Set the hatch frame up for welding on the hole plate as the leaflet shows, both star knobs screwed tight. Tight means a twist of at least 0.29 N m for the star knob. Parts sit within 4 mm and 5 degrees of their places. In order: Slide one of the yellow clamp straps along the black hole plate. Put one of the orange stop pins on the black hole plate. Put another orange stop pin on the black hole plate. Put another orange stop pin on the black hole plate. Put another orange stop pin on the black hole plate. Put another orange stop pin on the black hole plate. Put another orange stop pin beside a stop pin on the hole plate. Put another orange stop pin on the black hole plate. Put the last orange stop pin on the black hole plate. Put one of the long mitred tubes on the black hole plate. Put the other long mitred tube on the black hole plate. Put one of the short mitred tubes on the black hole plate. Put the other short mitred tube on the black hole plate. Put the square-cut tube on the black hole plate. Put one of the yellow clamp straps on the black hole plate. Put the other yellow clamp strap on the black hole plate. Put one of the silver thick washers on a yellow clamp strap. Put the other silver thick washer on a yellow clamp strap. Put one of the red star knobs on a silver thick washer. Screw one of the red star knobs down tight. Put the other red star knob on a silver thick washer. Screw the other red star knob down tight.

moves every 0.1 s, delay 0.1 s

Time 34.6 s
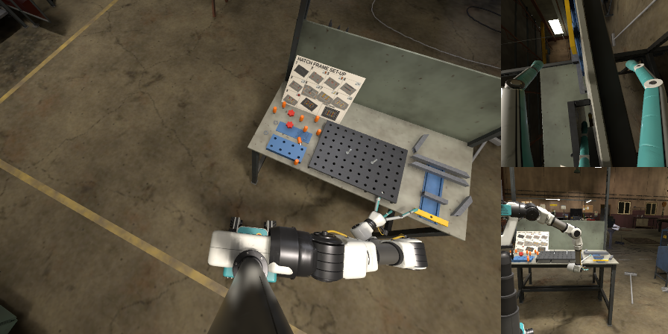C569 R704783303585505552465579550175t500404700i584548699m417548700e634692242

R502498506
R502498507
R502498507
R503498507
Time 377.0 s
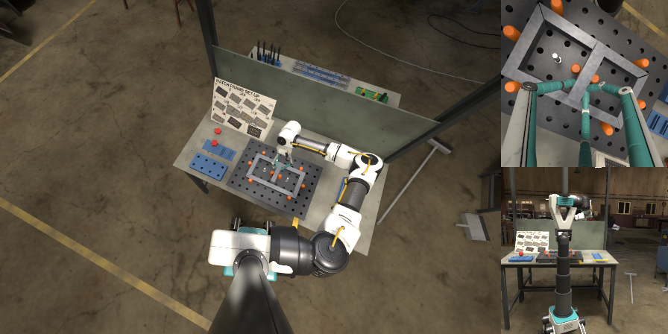C569 R537779357487594469409501542013t500474698i504506696m495506696e605677315

R499504499504500498500t500543481i483469485
R499505499503500499500
R500505499
R500505499
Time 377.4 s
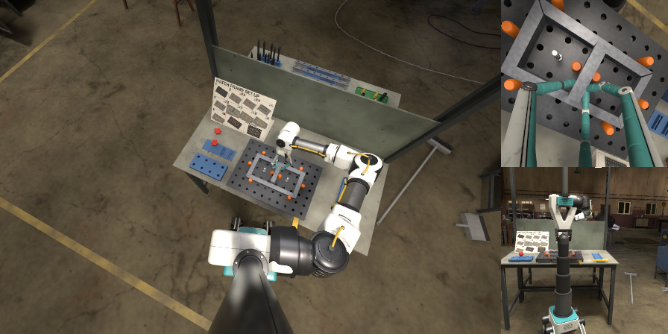C569 R537781357489596473409501542013t500474698i504506696m496506696e605677314

R499506499
R499506499
R500504499
R500502499e500499501
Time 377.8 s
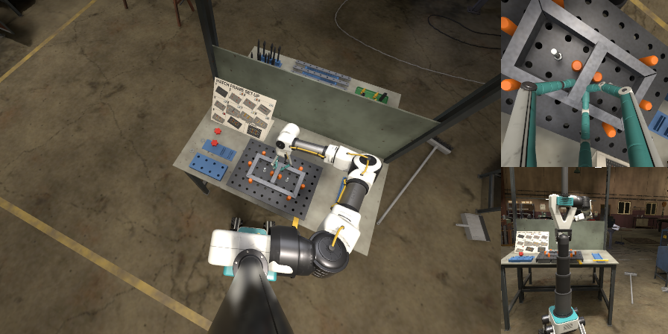C569 R538783357489596473409501542013t500475697i504506696m495506696e605679314

hold
hold
hold
hold
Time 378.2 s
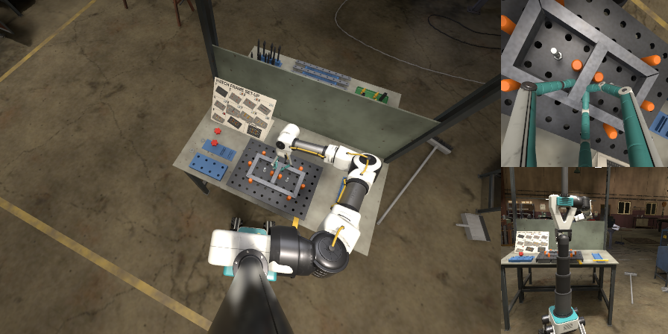C569 R538784357489596473409501542013t500475697i504506696m495506696e605678314

hold
R498498499
R497498498
hold
hold
